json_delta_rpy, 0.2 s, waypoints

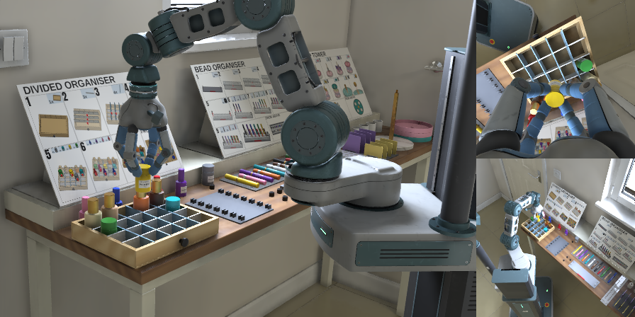R 544 -115 165, 0 0 -100, 90 -44 0, 29, tips 0 -25 156, 24 0 157, 0 23 157, -25 0 157. Base. Camera 512 1222 589, -13 -95 -29, -99 12 5

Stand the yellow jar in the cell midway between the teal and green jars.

{"arm": {"position": {"x": 0.2, "y": 0.0, "z": -20.1}, "grip": 0.09, "thumb": {"thumb_x": 0.0, "thumb_y": 10.9, "thumb_z": -4.5}, "index": {"index_x": -17.0, "index_y": 0.0, "index_z": -8.4}, "middle": {"middle_x": 0.0, "middle_y": -18.1, "middle_z": -9.2}, "ring": {"ring_x": 17.4, "ring_y": 0.0, "ring_z": -8.2}}}
